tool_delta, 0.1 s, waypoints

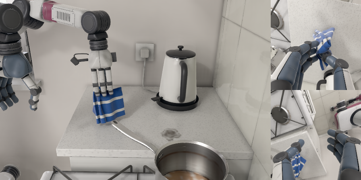R -320 333 641, 0 100 0, -96 0 29, 60, tips 0 -40 145, 23 38 147, 0 38 147, -23 38 147. L -107 374 809, 8 99 -13, -8 13 99, 3, tips 0 15 145, 23 -2 145, 0 -6 148, -23 2 146. Camera 1416, 0 41 91, 100 0 0

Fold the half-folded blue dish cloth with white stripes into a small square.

R500500501500499499499t500501500i500499500m500500500r500499500 L500493500501499500497t500494497i500500500m500505498r500501499
